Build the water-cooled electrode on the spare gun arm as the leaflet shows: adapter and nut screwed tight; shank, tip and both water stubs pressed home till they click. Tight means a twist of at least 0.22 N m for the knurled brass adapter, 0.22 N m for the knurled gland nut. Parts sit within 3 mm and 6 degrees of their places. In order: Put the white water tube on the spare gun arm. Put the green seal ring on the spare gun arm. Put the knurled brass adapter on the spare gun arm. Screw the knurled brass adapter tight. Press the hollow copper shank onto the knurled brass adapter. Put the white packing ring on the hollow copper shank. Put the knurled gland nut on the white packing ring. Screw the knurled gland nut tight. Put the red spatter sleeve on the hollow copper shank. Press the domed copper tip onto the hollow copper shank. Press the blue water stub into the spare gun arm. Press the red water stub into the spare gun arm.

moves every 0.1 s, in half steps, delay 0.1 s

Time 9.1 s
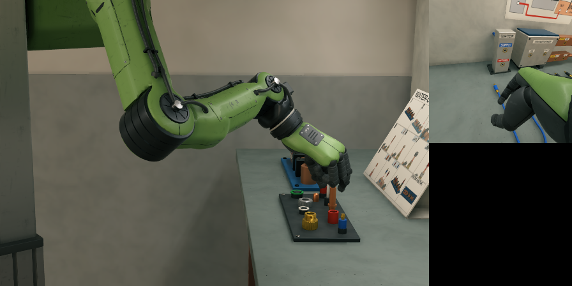C513 R557589582524591535583500444012t515528624i515566625m506544574r490540566e479549516

B500500587
B500500586
R498498501 B500500586
B500500585
B500500583
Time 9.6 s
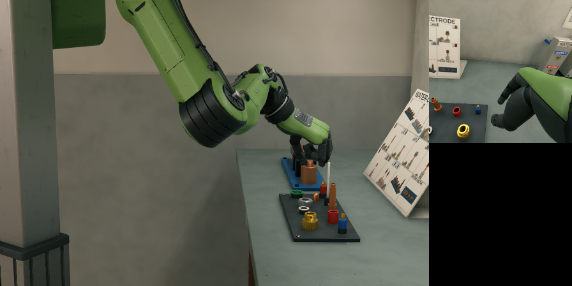C513 R553589627511591541596500473012t515528624i515566625m506544574r490540566e500549540

B500500581
B500500579
B500500577
B500500574
R500500500 B500500570
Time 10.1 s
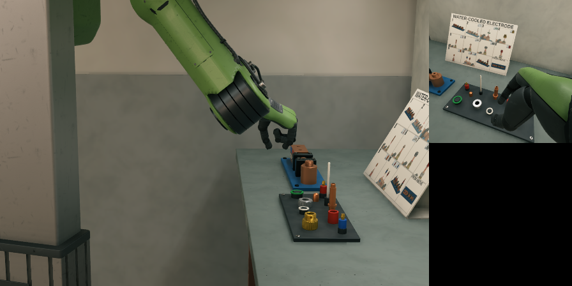C513 R536589666499591542600500503012t515528624i515566625m506544574r490540566e512549568

B500500566
B500500561
B500500558
B500500553
R499500498 B500500549
